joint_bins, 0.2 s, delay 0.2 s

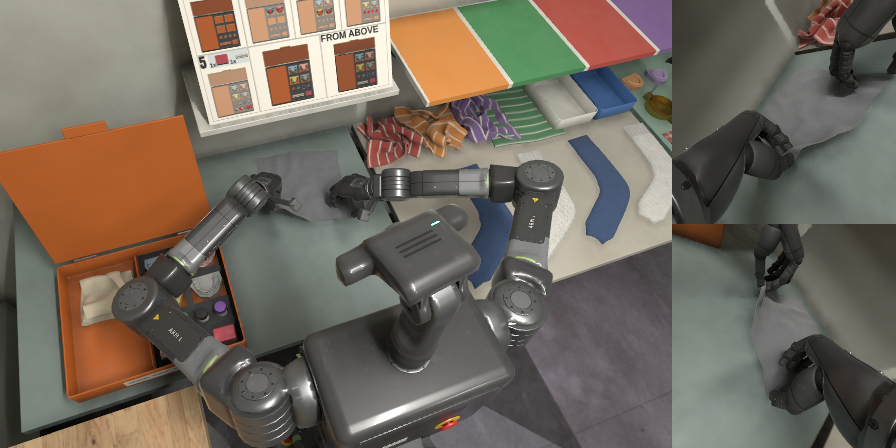R joints 87 47 -101 108 -128 43 -136, 503 -118 824, 4 3 -100, 82 57 5, 40, tips 15 19 124, 21 74 125, 4 75 125, -13 75 122, -28 77 109. L joints 70 33 -72 95 52 -60 30, 561 67 848, 4 -2 -100, -85 53 -4, 1, tips 16 -39 123, 21 -55 125, 4 -56 125, -12 -51 122, -28 -52 109. Torso joints 251. Base. Camera -114 215 1901, 46 -23 -86, -34 -94 7

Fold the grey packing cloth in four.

127 127 128 127 126 128 129 108 128 128 128 128 128 128 128 128 128 128 128 128 128 128 128 128 128 128 128 128 128 128 0 128 128 128 128 128 128 128 128 128 128 128 128 128 128 128 128 128 128 128
